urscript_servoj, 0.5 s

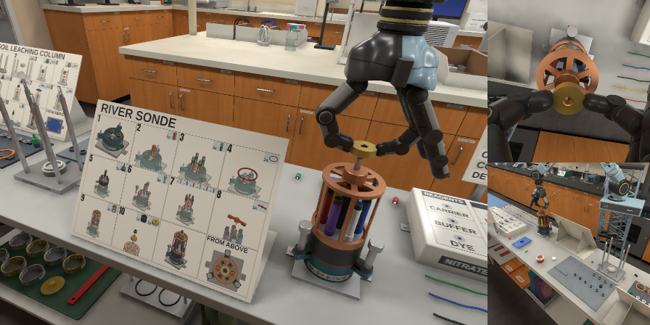R joints 39 37 -26 99 20 49 22, 426 -575 272, -1 0 -100, -8 -100 0, 34, tips 0 -30 158, 30 108 170, 0 27 159, -30 106 171. Torso joints 606. Base. Camera 3 -413 480, 86 6 -51, 11 -99 6
servoj([0.6757, 0.6415, -0.4462, 1.7290, 0.3412, 0.8515, 0.3831])
rq_move(199)
set_thumb([0.000, -0.030, 0.158])
set_index([0.030, 0.108, 0.170])
set_middle([0.000, 0.027, 0.159])
set_ring([-0.030, 0.106, 0.171])
set_torso([0.606])
set_base([0.000, 0.000, 0.0000])

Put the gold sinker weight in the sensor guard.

servoj([0.6751, 0.6411, -0.4453, 1.7370, 0.3427, 0.8438, 0.3817])
rq_move(223)
set_thumb([0.000, -0.023, 0.154])
set_index([0.030, 0.108, 0.171])
set_middle([0.000, 0.014, 0.154])
set_ring([-0.030, 0.106, 0.172])
set_base([0.000, 0.000, -0.0003])
